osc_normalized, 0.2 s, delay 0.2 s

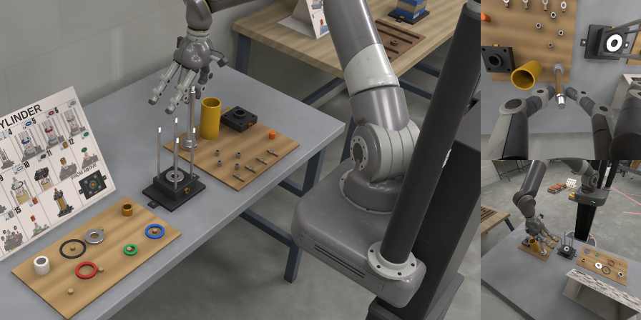R 690 -138 187, 0 6 -100, 0 100 6, 18, tips 0 -23 176, 30 123 158, 0 19 179, -30 125 157. Base. Camera -254 967 1101, 44 -65 -62, -78 -62 10

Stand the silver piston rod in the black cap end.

[0.000, 0.000, 0.000, 0.000, 0.000, 0.000, 1.00, 0.000, 0.126, -0.070, 0.000, -0.043, 0.042, 0.000, -0.171, -0.124, 0.000, -0.025, 0.019, 0.000, 0.000, 0.000]
